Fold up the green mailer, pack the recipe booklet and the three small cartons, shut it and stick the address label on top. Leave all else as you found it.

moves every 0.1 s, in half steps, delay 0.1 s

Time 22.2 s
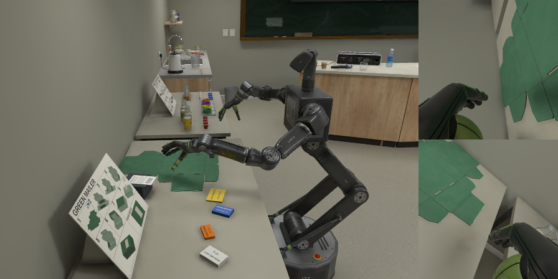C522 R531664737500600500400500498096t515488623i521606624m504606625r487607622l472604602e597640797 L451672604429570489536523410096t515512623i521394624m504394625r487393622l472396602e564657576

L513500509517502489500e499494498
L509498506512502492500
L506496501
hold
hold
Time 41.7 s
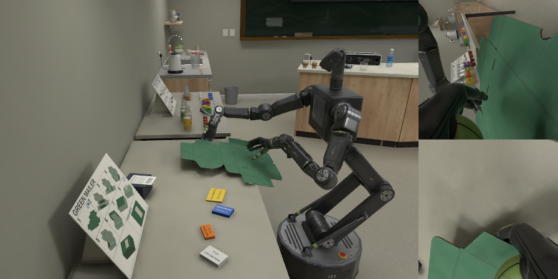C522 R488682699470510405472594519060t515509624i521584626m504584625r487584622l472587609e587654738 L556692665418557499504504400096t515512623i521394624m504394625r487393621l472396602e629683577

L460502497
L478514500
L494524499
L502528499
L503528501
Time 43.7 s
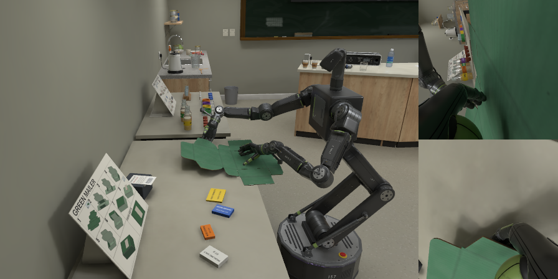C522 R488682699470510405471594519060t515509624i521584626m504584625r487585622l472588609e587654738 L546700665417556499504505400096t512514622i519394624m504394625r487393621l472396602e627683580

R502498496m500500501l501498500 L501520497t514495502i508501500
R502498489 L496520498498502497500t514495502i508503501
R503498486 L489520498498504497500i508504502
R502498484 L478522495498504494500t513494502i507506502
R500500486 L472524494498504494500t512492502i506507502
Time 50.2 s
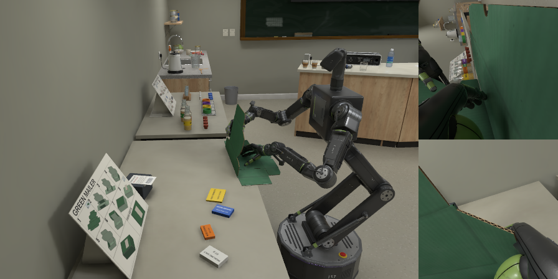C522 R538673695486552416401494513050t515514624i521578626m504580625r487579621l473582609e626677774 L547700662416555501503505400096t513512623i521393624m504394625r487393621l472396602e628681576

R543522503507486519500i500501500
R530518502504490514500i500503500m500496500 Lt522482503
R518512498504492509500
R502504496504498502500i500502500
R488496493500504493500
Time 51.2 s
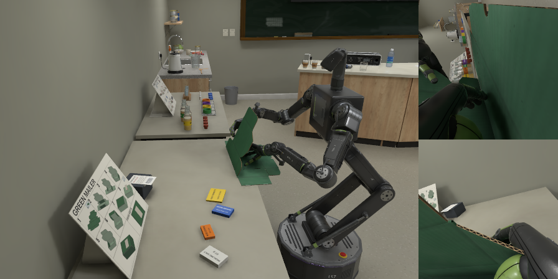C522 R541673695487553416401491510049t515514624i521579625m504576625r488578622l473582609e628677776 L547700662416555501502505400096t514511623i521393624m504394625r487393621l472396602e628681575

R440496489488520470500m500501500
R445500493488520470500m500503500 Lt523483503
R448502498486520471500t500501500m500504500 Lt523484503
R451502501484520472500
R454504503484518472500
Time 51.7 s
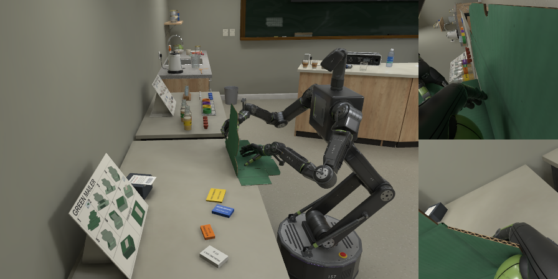C522 R527671693485546412406520526049t515514624i521579625m504578625r488580622l473582609e616677765 L547700662416555501502505400096t514511623i521393624m504394625r487393621l472396602e628681576

R458506513485518474500
R460504526486516478500 Li506516504
R463504546489512483500t500499500 Lt524485502
R464506566494508487500
R470504572500502493500 Lt524486502
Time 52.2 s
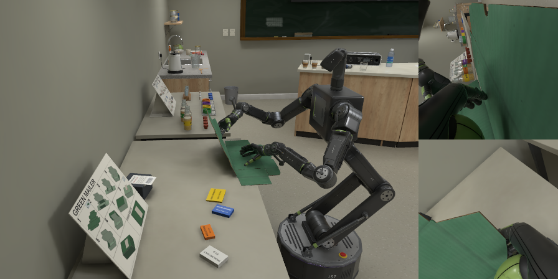C522 R516671699482537409417544535050t515515624i521579625m504580625r488580622l473582609e610675761 L547700662416555501502505400096t514511623i521393624m504394625r487393621l472396602e628681576

R480504561507492500500
R488506544515486505500 Lt524486502
R496506524520482509500
R500508512524478511500 Lt525486502
R500506507525476513500
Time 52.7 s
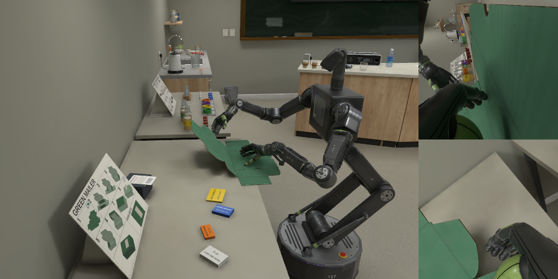C522 R513673714489545411414541531050t515514624i521579625m504580625r488580622l473582609e609670766 L547700662416555501502505400096t514512623i521394624m504394625r487393621l472396602e628681575

R501508509525476513500
R503506508525476513500
R503506508526476511500
R502506506525478510500
R503508508524478511500
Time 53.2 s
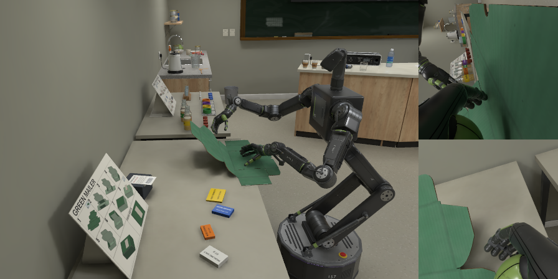C522 R515675717502565424405524518050t515514624i521579625m504580625r488580622l473582609e606665768 L547700662416555502502505400096t514512623i521394624m504394625r487393621l472396602e628681575

R503508508525476513500
R503506508525476513500
R503506505524476511500
R503508505524476511500 Li505515504
R504508507524476511500
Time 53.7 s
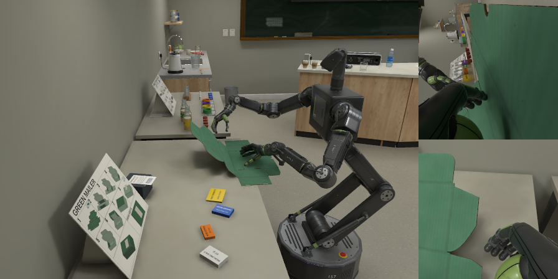C522 R517677720509581442401511500050t515514624i521579625m504580625r488580622l473582609e605661769 L547700662416555501502505400096t514512623i521394624m504394625r487393621l472396602e628681575

R502506506520482509500
hold
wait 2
Lt525487502
hold
R495504496
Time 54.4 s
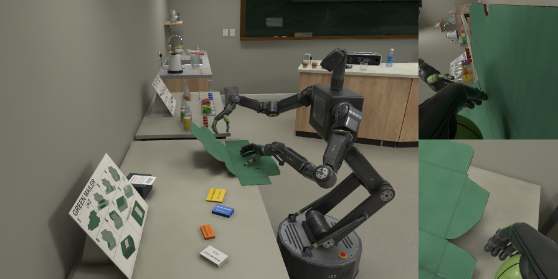C522 R518678721510589455401506488050t515514624i521579625m504580625r488580622l473582609e604660770 L547700662416555501502505400096t514512623i521394624m504394625r487393621l472396602e628681575

hold
R495502496
hold
Lt526487501
R497502499
R498502501504496502500
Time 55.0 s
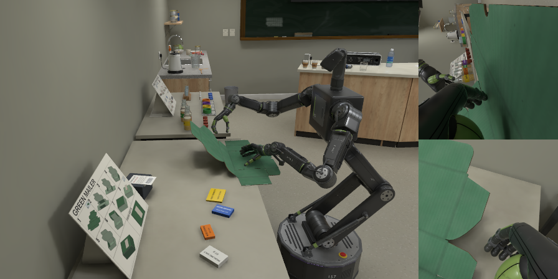C522 R517679721510589455401506488050t515514624i521579625m504580625r488580622l473582609e604660770 L547700662416555502502505400096t514512623i521394624m504394625r487393621l472396602e628681575

R502506503514486507500
R505508504521478510500
R503508505524476511500
R503506505526476511500
R506506506526476511500 Lt524487502
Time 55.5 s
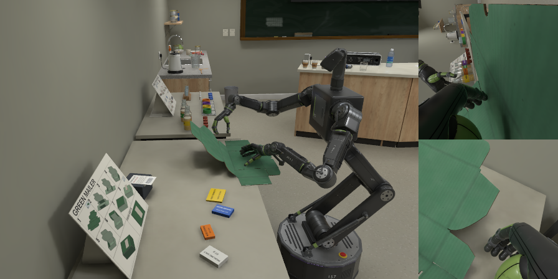C522 R518680723509595469403501475050t515514624i521579625m504580625r488580622l473582609e603659770 L547700662416555502501505400096t514512623i521394624m504394625r487393621l472396602e628681575

R506508506524476511500 Lt523487502
R506510506524478511500 Lt524487502
R506516506522480512500 Lt522487502
R503528505518482510500 Lt521487502
R501536502513486506500
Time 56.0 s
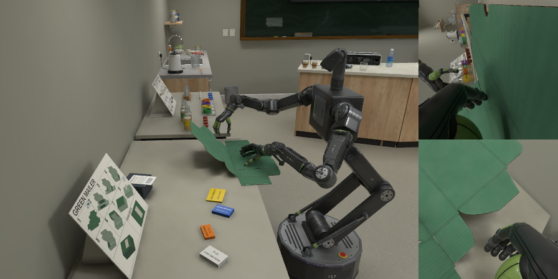C522 R520683726503600494411499455050t515514624i521579625m504580625r488580622l473582609e604657772 L547700662416555502502505400096t514512623i521394624m504394625r487393621l472396602e628681575

R500536500 Lt521487503
R499528498 Lt520487503
R498514497500500500500
R496504498
Lt521487503
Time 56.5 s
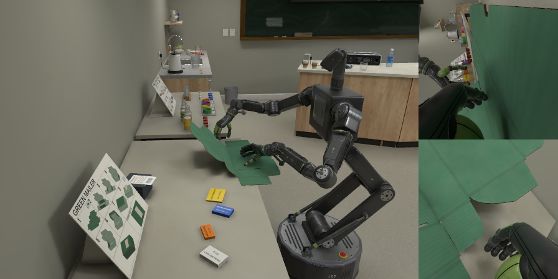C522 R521691726500600500414500449050t515514624i521579625m504580625r488580622l473582609e606660772 L547700662417555502502506400096t513512623i521394624m504394625r487393621l472396602e628681575

hold
R497502495 Lt522487502
R495506484 Lt522488502
R490510470 Lt523488502
R487514458e487502480
R494512458496500505500
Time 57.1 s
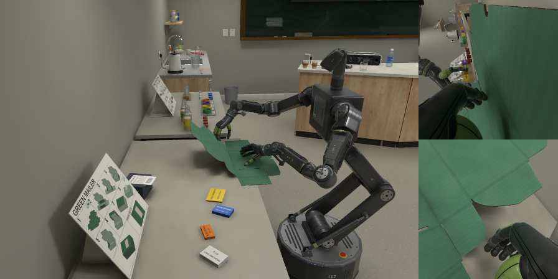C522 R520692723500600500414500449050t515514624i521579625m504580625r488580622l473582609e605660770 L547700662416555501502505400096t513512623i521394624m504394625r487393621l472396602e628681576

R514502467491498513500
R536492474486494519500i503504501
R551482479484488523500i505505501 Lt522485503
R552478488487488520500i502502500 Lt521484503
R544480476490492514500 Li507513503
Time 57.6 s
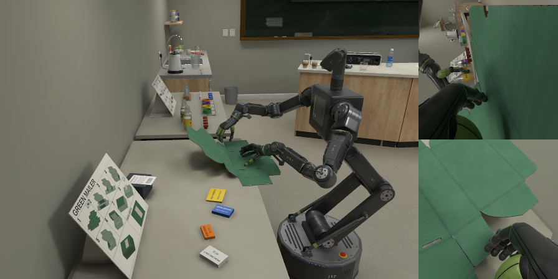C522 R525691716486599491416484448051t515514624i521580626m504580625r488580622l473582609e612664775 L547700662416555501502505400096t514514622i520396625m504394625r487393621l472396602e628681576

R532486458494498509500i500499500
R521492441496504505500 Lt521484503
R513502432498510504500i500499500 Lt520484503
R507508429496516505500
R502512432495520508500 Li508514503
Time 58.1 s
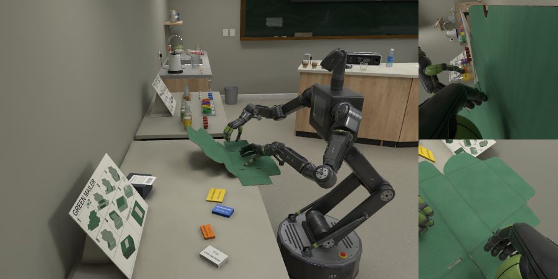C522 R533687704476596486418472449051t515514624i521579625m504580625r488580622l473582609e616669774 L547700662416555500503505400096t514513623i520395624m504394625r487393621l472396602e628681576

R495516437495524510500 Lt519484504
R487518444494526513500
R485518455496524512500 Lt519483504
R487516468497518509500
R491510479497512507500
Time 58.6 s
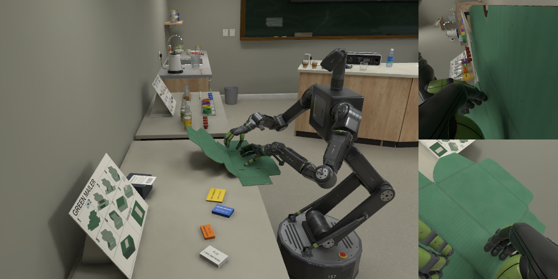C522 R532691688464592488413462470050t515514624i521579625m504580625r488580622l473582609e615682757 L547700662416555501503506400096t513512623i520395624m504394625r487393621l472396602e628682576

R494508487499508506500
R495504496 Lt520484503
hold
Lt521485503i508515504
Lt521484503
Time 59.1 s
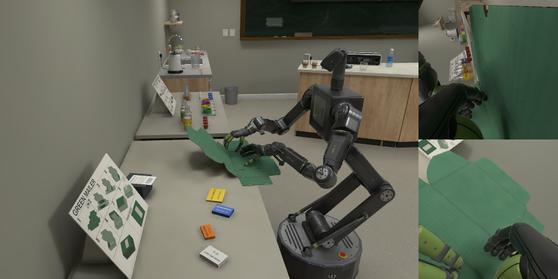C522 R530692685459591489413458476050t515514624i521579625m504580625r488580622l473582609e617685752 L547700662416555500503505400096t513512623i521395624m504394625r487393621l472396602e629682576

Li508514503
Lt522484503
R496502500 Li509514503
hold
hold
R495498518501496494500
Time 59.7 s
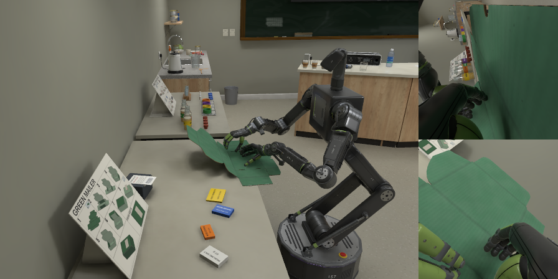C522 R530692685459591489413458476050t515514624i521579625m504580625r488580622l473582609e616685752 L547700662416555500503505400096t514512623i521395624m504394625r487393621l472396602e628682576

R490496540504492488500
R486492566507486481500
R482490586510482475500
R477488593511480474500
R473492594510482475500
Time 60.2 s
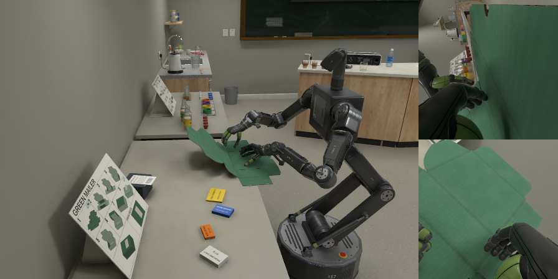C522 R529691699473596490411471465050t515514624i521579625m505580625r488580622l473582609e613676764 L547700662416555500503506400096t514512623i521395624m504394625r487393621l472396602e628682576

R470500593509484477500 Li508514503
R468508587509484480500
R464514569510486482500
R458516546509490485500
R454522510505494490500 Lt521484503i507514504
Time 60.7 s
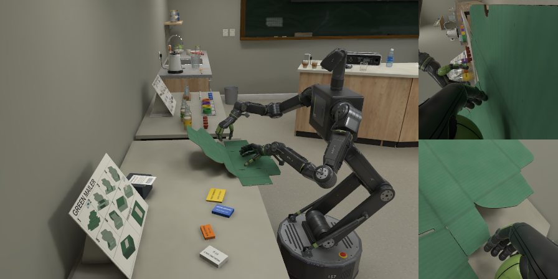C522 R522692723494600497414493450050t515514624i521579625m505580625r488580622l473582609e609663773 L547700662416555500503506400096t514512623i521395624m504394625r487393621l472396602e628682576

R455524482506498494500
R471518462
R489510457
R503502460499502503500
R512496464496500505500
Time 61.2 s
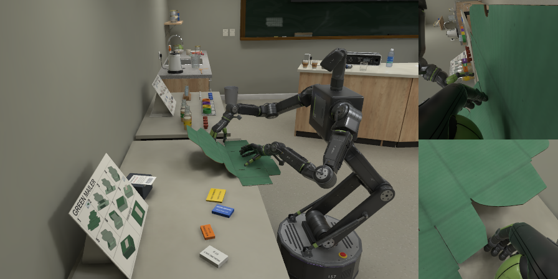C522 R514696720500600500415500447050t515514624i521579625m505580625r488580622l473582609e600661764 L547700662416555500503505400096t514512623i521396625m504394625r487393621l472396602e628682576

R526488481491500513500 Lt520484503i507513503
R538478499489498519500
R552472502485494521500
R557472496484494520500
R552478478488500515500
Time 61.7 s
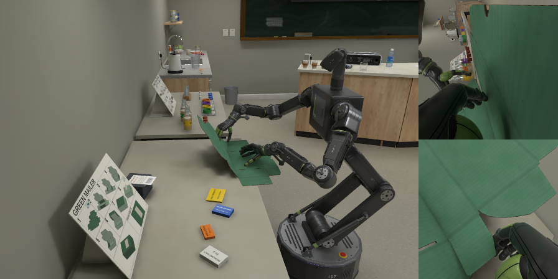C522 R522692715486599492417484447051t515514624i521580625m505580625r488580622l473582609e610666771 L547700662416555500503506400096t514512623i521396625m504394625r487393621l472396602e628682576

R543488456494506509500
R532498439498512504500
R522502431499516503500
R513508428497520507500
R505512427495522508500e494540442
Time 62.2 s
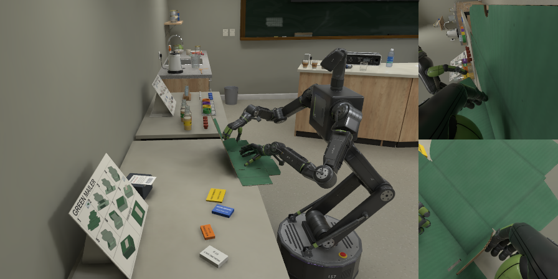C522 R533688703476596488415473455050t515514624i521579625m505580625r488580622l473582609e616673770 L547700662416555501503506400096t514512623i521396625m504394625r487393621l472396602e628681576

R496516431495522510500 Lt519484503
R486518438496520512500
R480518451498516511500
R477514467498512511500i500501500
R480512480498508508500i500502501 Li507514503
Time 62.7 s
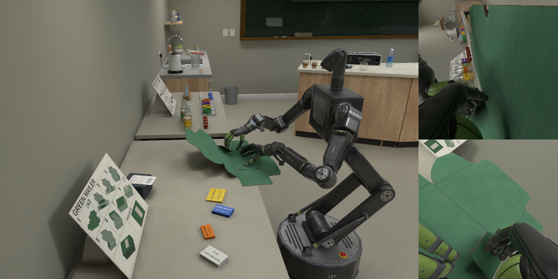C522 R531691686464593489411462473050t515514624i521578625m505580625r488580622l473582609e615683754 L547700662416555500503506400096t514512623i521395625m504394625r487393621l472396602e628682576

R485510488 Lt519484503
R491506494498502501500
hold
R497502499500500500500
Ri500500499
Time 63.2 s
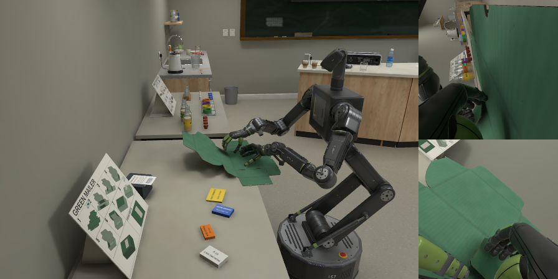C522 R528693683459591490412458477051t515514624i521580626m505580625r488580622l473582609e615685749 L547700662416555500503506400096t514512623i521395624m504394625r487393621l472396602e628682576

R496500500t500494500i500506499m499506500r500506500l500506500 Lt510487503i503515504m500507500r500506500l500504502
R495494503502494496500t500482500i500521499m499518500r500517500l500513498 Lt504486502i501518502m500513500r500512500l500509505
R494484506503490491500t500475499i500532496m500526500r500526500l500518494 L500536496t503488501i501516501m500513500r500512500
R502470511506482487500i500528494m500520500 L497524495t505484502i503515501m500512500r500512500l500506503
R510458512506474484500l499508496 L497510492t507485501i504516501m500511500r500511500l501509503
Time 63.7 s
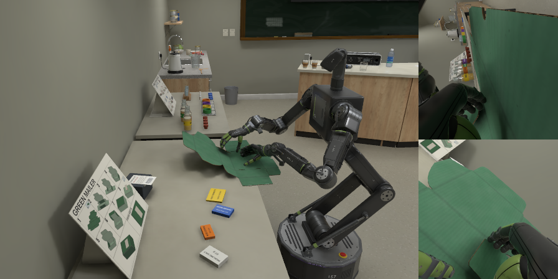C522 R528691684464593489412462472095t515493624i521606624m504601626r488601622l473597606e613683751 L548701662417556501503506400089t508506623i516398624m504406625r487405621l472404607e629682576

R525452513508470483500i500498501l499506497 L501490490496498493500t507487501i505517502m500505500r500505500l500509502
R538450511509468485500i500494503l499505497 L506470487498496494500t506493501i504510502m500504500r500504500l500504501
R547448510507466486500i500494503 L514460474503490491500t503495501i503508501l500502500
R549448509507466486500 L527456461509486487500t501492500i500503500m500503500
R539460506508466490500 L540462448511480484500t501479498i500510500m500506500
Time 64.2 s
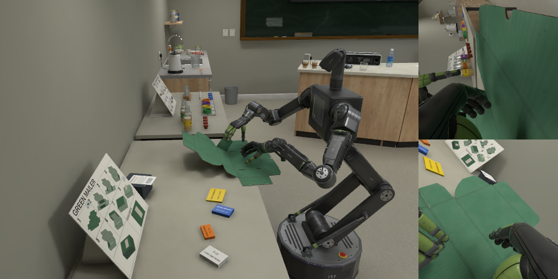C522 R537678687481598488420478444096t515488623i521607624m504606625r488607622l473601604e606671760 L549695657421561497509507401063t515492625i521414625m504415625r487414622l472412609e628680573

R525474498508466495500 L545470437511476481500t500496500i500503500m500502500
R513488491509466499500 L541476435513474480500t500506500i500499500m500499500
R503498486508464505500 L531482437513474480500m500497500
R499504484508464505500 L517488441512474478500
R500504486508466505500 L505490445512474478500
